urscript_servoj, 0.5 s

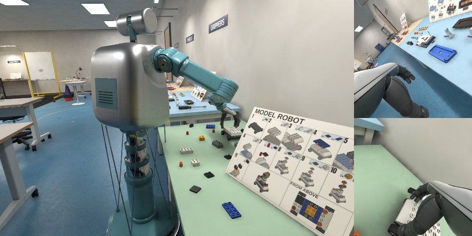R joints 30 61 -52 110 19 -79 96, 438 -391 54, -1 1 -100, 70 -72 -1, 68, tips 14 2 124, 24 86 125, 6 85 125. L joints 24 57 -22 135 27 -108 78, 410 350 209, 0 1 -100, -78 -63 -1, 75, tips 15 -2 124, 23 -92 125, 6 -92 125. Torso joints 331. Base. Camera -719 -876 458, 76 59 -27, 60 -80 -4
servoj([0.5177, 1.0621, -0.9044, 1.9204, 0.3280, -1.3815, 1.6697]) # right
rq_move(74) # right
set_thumb([0.014, 0.002, 0.124]) # right
set_index([0.024, 0.086, 0.125]) # right
set_middle([0.006, 0.085, 0.125]) # right
servoj([0.4273, 0.9998, -0.3891, 2.3639, 0.4735, -1.8787, 1.3646]) # left
rq_move(56) # left
set_thumb([0.015, -0.002, 0.124]) # left
set_index([0.023, -0.092, 0.125]) # left
set_middle([0.006, -0.092, 0.125]) # left
set_torso([0.331])
set_base([0.000, 0.000, 0.0000])

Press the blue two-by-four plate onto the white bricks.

servoj([0.5456, 1.1052, -0.8649, 1.9987, 0.3900, -1.4481, 1.6463]) # right
rq_move(56) # right
set_thumb([0.015, 0.002, 0.124]) # right
set_index([0.024, 0.092, 0.125]) # right
set_middle([0.006, 0.092, 0.125]) # right
servoj([0.4261, 0.9998, -0.3897, 2.3632, 0.4727, -1.8774, 1.3647]) # left
set_index([0.023, -0.091, 0.125]) # left
set_middle([0.006, -0.093, 0.125]) # left
set_base([0.000, 0.000, 0.0001])
